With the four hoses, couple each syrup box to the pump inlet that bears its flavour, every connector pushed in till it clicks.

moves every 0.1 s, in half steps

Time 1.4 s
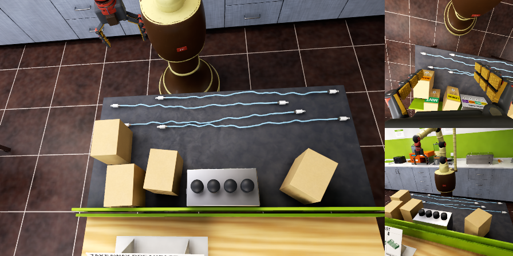C568 R419679418500600500598500519132e446581515

R499498503
B502501500
B507505500
R503496501 B513509500
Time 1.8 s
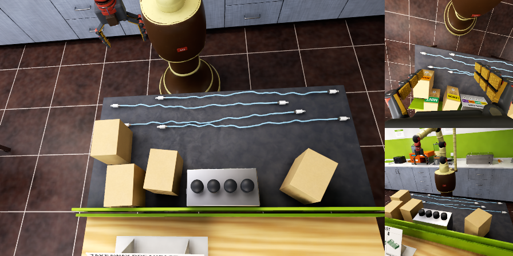C568 R420679417500600499598500519132e447581514

B520514500
B526518500
B532522500
B537525500
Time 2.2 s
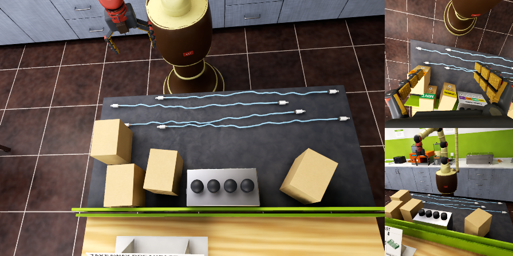C568 R431679406500600500598500519132e456581505

B541528500
B543530500
B544531500
B545531500
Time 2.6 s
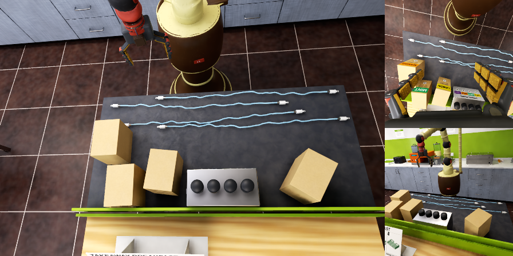C568 R446680391500600500598500519132e471581490

B545531500
B543530501
B539527501
B535524500
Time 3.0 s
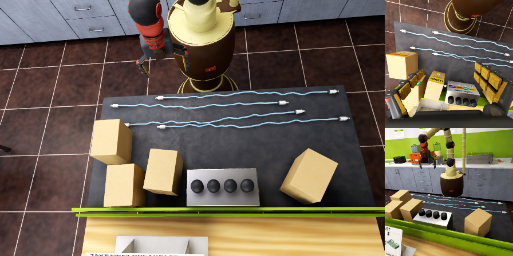C568 R462680377500600500598500519132e487581476

B530521500
B525517500
B519513500
B512508500
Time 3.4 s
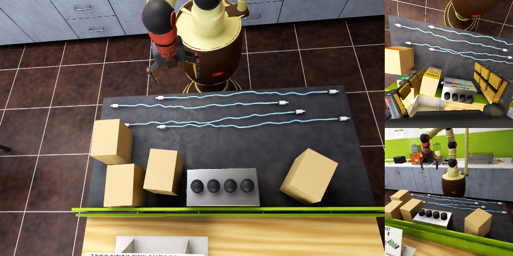C568 R470679369500600500598500519132e496581467

hold
hold
R492500503500502500460
R485512495498512501460
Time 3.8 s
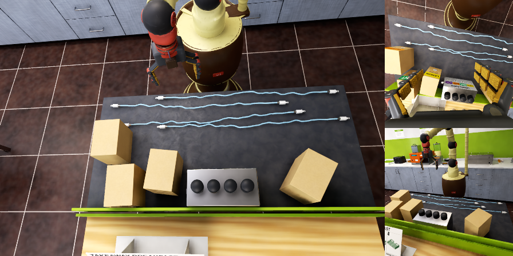C568 R470680369500600500598500518132e497581466

R475528488495524503460
R456546484492538505500
R440558482491550508500
R428564478489558509460
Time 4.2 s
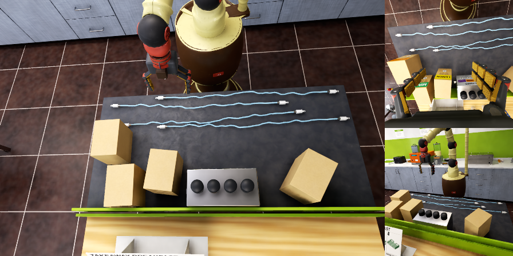C568 R460690365495600496599504488118e495582461

R426566474487560509460
R426568474487560509460
R427568476488560510460
R428570478488562510460
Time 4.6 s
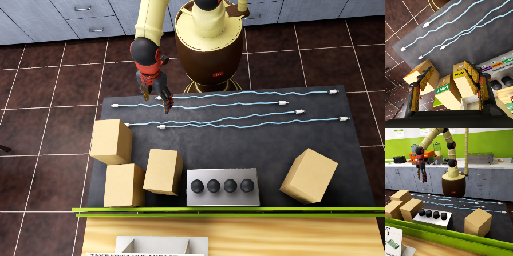C568 R444705359487599492584507447082e489586451

R428574478488562510460
R429572479488562510460
R429570479488560510468
R430568481488560510500
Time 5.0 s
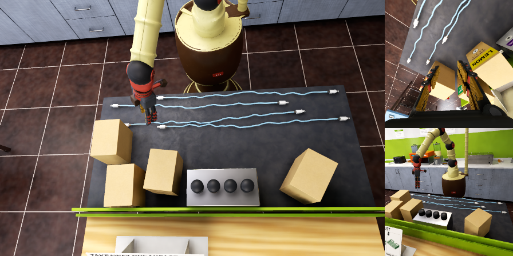C568 R429721354478597493553506416045e482592439

R429574482488560510500
R428584481488558510500
R428596481489552509500
R438598478492542510500
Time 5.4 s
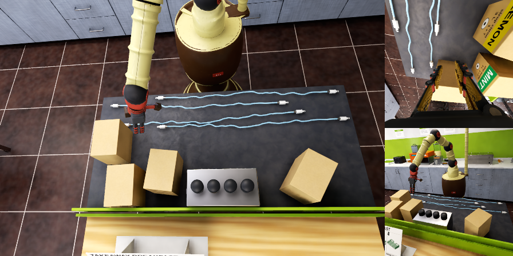C568 R414739350470595497516502401036e473604426

R451598480494532509500
R464596481494520506500
R469594482496512505500
R475592480498508504500
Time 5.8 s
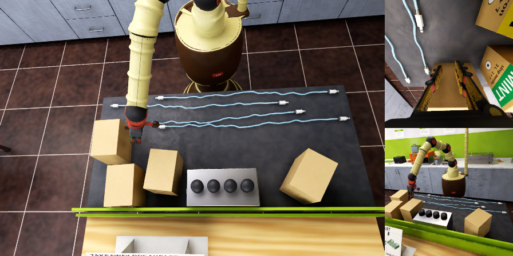C568 R407760345467594500502501400036e465619413

R479590478
R484572482497502502500
R488550489
R493522497
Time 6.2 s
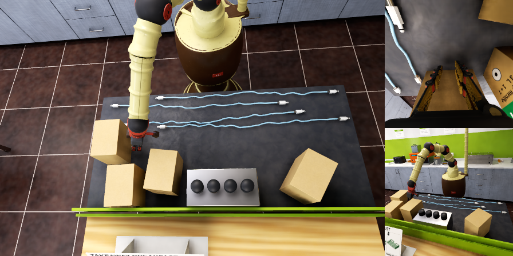C568 R403774342466594500500500400036e460631405

hold
hold
hold
hold
hold
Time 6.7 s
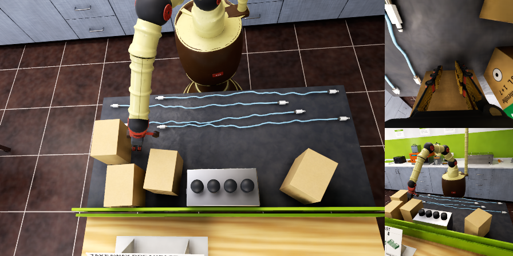C568 R403775342466594499500499400036e460632405

R503494501
hold
R504494502
hold
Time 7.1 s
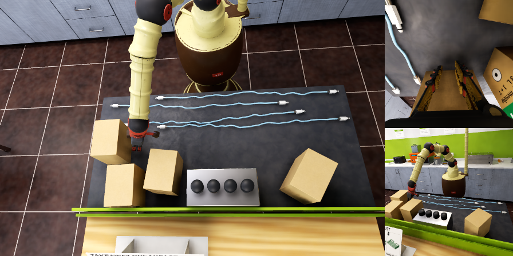C568 R403774342466594499501499400036e460632405

hold
hold
R488496500
R476496499
R471494500
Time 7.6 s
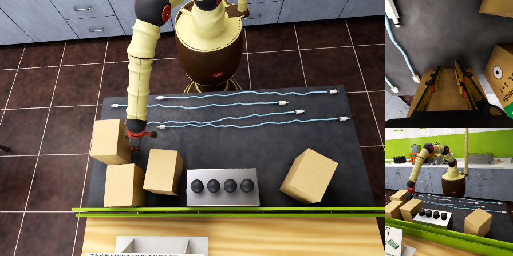C568 R400774341466594499500500400036e459632405

R472494501
R475494502
R468494502499502503500
R463496502
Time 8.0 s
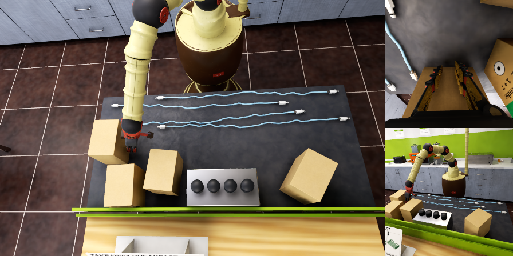C568 R396774341466594499501500400037e456633405

R464496504
R470496505
R477496505
R497492507
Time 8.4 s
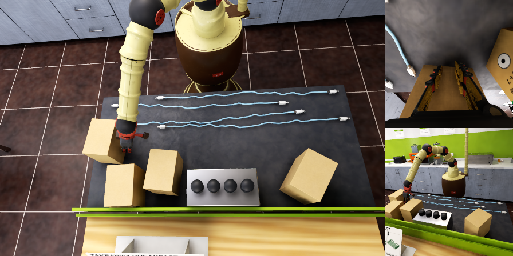C568 R391774341466594499501499400037e454635405

R516488506
R519488504
hold
hold
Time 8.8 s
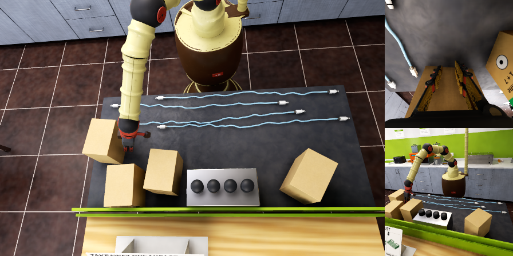C568 R393773341465594499500499400036e455633406

hold
R515480505501500497500
R534460511499500496500
R556436523498500494500
